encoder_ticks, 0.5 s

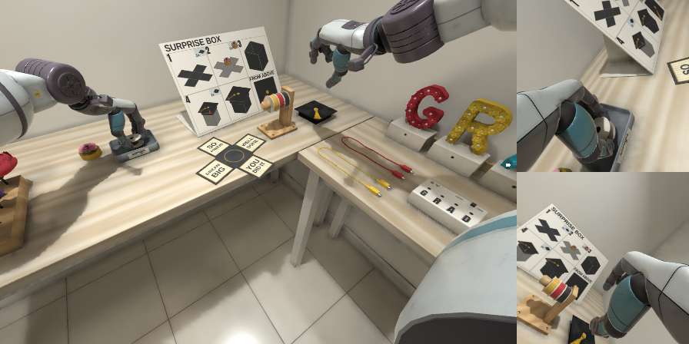R joints 52 134 -35 131 10 -30 109, 618 -579 232, 46 -30 -84, 86 -8 50, 40, tips 21 17 153, 21 99 155, 9 54 93. L joints 129 17 -99 69 -90 47 -171, 931 -105 41, -1 0 -100, -71 71 0, 37, tips 22 -28 153, 30 -84 154, 6 -86 155. Torso joints 285. Camera 241 -52 438, 57 -46 -69, -63 -78 0
2635,3568,1651,3539,2159,1706,3288,40,21,17,153,21,99,155,9,54,93,3512,2239,927,2833,1028,2585,103,37,22,-28,153,30,-84,154,6,-86,155,285

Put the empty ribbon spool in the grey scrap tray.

2635,3568,1651,3539,2159,1706,3288,40,21,17,153,21,99,155,9,55,92,3510,2240,922,2838,1016,2576,113,22,23,-41,150,29,-78,152,6,-79,153,285
